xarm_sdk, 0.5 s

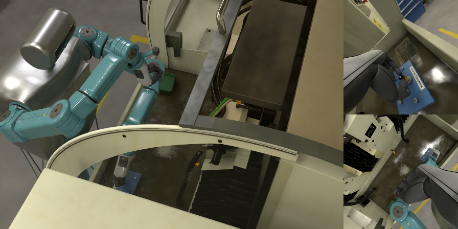R 457 120 471, 13 86 -50, 17 -52 -84, 0, tips 15 48 122, 23 49 125, 8 49 124. L 404 -122 46, 0 1 -100, -17 99 1, 7, tips 18 -30 106, 18 -63 108, 7 -43 70. Base. Camera 964 -867 1666, -25 55 -79, 91 42 0
right.set_servo_cartesian([456.7, 120.2, 470.8, -120.9, -12.3, -1.3])
right.set_gripper_position(0)
right.move_thumb(15.2, 47.7, 121.9)
right.move_index(22.6, 49.1, 124.9)
right.move_middle(7.5, 49.2, 124.4)
left.set_servo_cartesian([403.6, -121.6, 46.4, 179.4, 0.1, -170.5])
left.set_gripper_position(66)
left.move_thumb(17.8, -30.5, 106.1)
left.move_index(17.8, -62.9, 108.0)
left.move_middle(6.6, -42.9, 69.7)
base.move(0.0, 0.0, 0.0)

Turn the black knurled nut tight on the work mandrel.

right.set_servo_cartesian([456.6, 120.2, 470.7, -120.9, -12.3, -1.3])
right.set_gripper_position(1)
right.move_thumb(19.0, 74.1, 106.4)
right.move_index(18.6, 28.0, 112.9)
right.move_middle(5.4, 39.3, 118.6)
left.set_servo_cartesian([404.2, -120.2, 47.2, 179.9, 0.1, -114.0])
left.set_gripper_position(67)
left.move_thumb(17.8, -30.5, 106.3)
left.move_index(17.2, -62.8, 107.9)
left.move_middle(6.6, -43.2, 74.1)
